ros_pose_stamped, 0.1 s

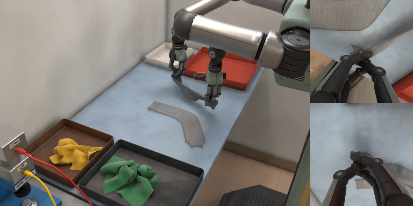R 626 -148 101, 0 0 -100, -100 0 0, 0, tips 0 2 140, 23 -15 138, 0 14 150, -23 -11 139. L 383 -12 103, 0 0 -100, 54 -84 0, 0, tips 0 -7 141, 23 16 138, 0 -19 151, -23 15 138. Base. Camera 18 1227 933, 39 -73 -56, -88 -47 0
right_pose: {position: {x: 0.6265, y: -0.1475, z: 0.1008}, orientation: {x: 0.709, y: -0.706, z: 0.003, w: 0.000}}
right_gripper: {position: 0.0000}
right_thumb: {thumb_x: 0.0000, thumb_y: 0.0022, thumb_z: 0.1402}
right_index: {index_x: 0.0230, index_y: -0.0153, index_z: 0.1377}
right_middle: {middle_x: 0.0000, middle_y: 0.0140, middle_z: 0.1500}
right_ring: {ring_x: -0.0230, ring_y: -0.0108, ring_z: 0.1394}
left_pose: {position: {x: 0.3835, y: -0.0121, z: 0.1027}, orientation: {x: -0.960, y: -0.279, z: 0.000, w: 0.000}}
left_gripper: {position: 0.0000}
left_thumb: {thumb_x: 0.0000, thumb_y: -0.0068, thumb_z: 0.1405}
left_index: {index_x: 0.0230, index_y: 0.0161, index_z: 0.1378}
left_middle: {middle_x: 0.0000, middle_y: -0.0187, middle_z: 0.1511}
left_ring: {ring_x: -0.0230, ring_y: 0.0153, ring_z: 0.1381}
base: {forward: 0.0000, left: 0.0000, turn_left: 0.000}

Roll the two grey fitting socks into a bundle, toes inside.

right_pose: {position: {x: 0.6269, y: -0.1265, z: 0.1105}, orientation: {x: 0.708, y: -0.706, z: 0.002, w: 0.001}}
right_gripper: {position: 0.0001}
right_thumb: {thumb_x: 0.0000, thumb_y: 0.0224, thumb_z: 0.1250}
right_index: {index_x: 0.0230, index_y: -0.0148, index_z: 0.1384}
right_middle: {middle_x: 0.0000, middle_y: -0.0165, middle_z: 0.1359}
right_ring: {ring_x: -0.0230, ring_y: -0.0140, ring_z: 0.1374}
left_pose: {position: {x: 0.3828, y: 0.0102, z: 0.1125}, orientation: {x: -0.960, y: -0.279, z: 0.001, w: 0.002}}
left_thumb: {thumb_x: 0.0000, thumb_y: -0.0256, thumb_z: 0.1252}
left_index: {index_x: 0.0230, index_y: 0.0158, index_z: 0.1380}
left_middle: {middle_x: 0.0000, middle_y: 0.0164, middle_z: 0.1355}
left_ring: {ring_x: -0.0230, ring_y: 0.0158, ring_z: 0.1381}
base: {forward: 0.0001, left: 0.0001, turn_left: 0.000}
